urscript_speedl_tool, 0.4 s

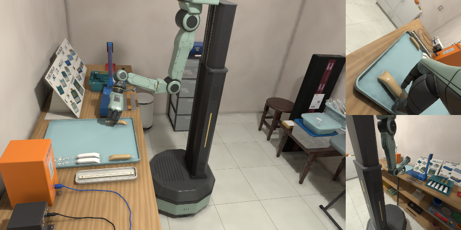R -271 807 1295, -25 97 3, 17 7 -98, 17, tips 20 31 148, 20 82 150, 8 52 89, -13 48 79. Base. Camera 836, 5 50 87, 100 -9 0

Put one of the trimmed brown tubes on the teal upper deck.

speedl(in_tool([-0.003, -0.003, 0.009, 0.04, 0.02, 0.18]), a=5)
rq_move(218)
set_thumb([0.000, 0.000, 0.000])
set_index([0.000, 0.000, 0.000])
set_middle([0.000, 0.000, 0.000])
set_ring([0.000, 0.000, 0.000])
set_base([0.000, 0.000, 0.000])
